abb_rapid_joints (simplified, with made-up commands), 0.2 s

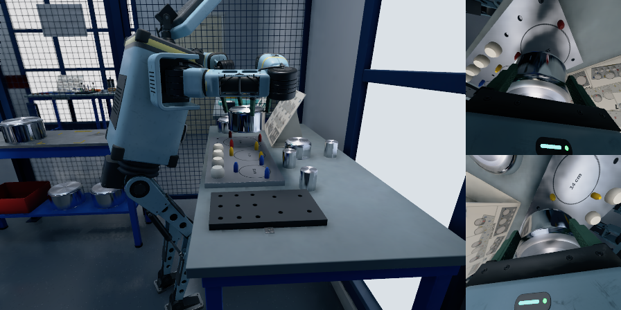R joints 107 40 -78 111 95 -95 146, 443 -150 194, -2 10 -99, -96 -26 -1, 98. L joints 127 26 -101 117 -82 65 16, 395 16 188, 7 -25 -97, 96 28 0, 98. Torso joints 461. Base. Camera -228 -1108 406, 45 82 -34, 87 -48 -1
T_ROB_R: MoveAbsJ [107.2,40.5,-77.8,111.0,94.9,-95.2,145.5], v10, fine, tool0;
T_ROB_R: g_MoveTo 98.2;
T_ROB_L: MoveAbsJ [127.0,25.9,-101.4,117.2,-81.6,65.2,15.8], v10, fine, tool0;
T_ROB_L: g_MoveTo 97.8;
Set_torso [461.2];
Set_base [0.0,0.0,0.0];

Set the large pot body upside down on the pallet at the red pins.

T_ROB_R: MoveAbsJ [106.8,40.1,-77.2,111.1,96.0,-94.0,145.3], v150, fine, tool0;
T_ROB_R: g_MoveTo 96.4;
T_ROB_L: MoveAbsJ [126.7,25.9,-100.8,117.2,-82.5,63.5,16.0], v80, fine, tool0;
T_ROB_L: g_MoveTo 96.0;
Set_base [-4.5,6.9,1.3];
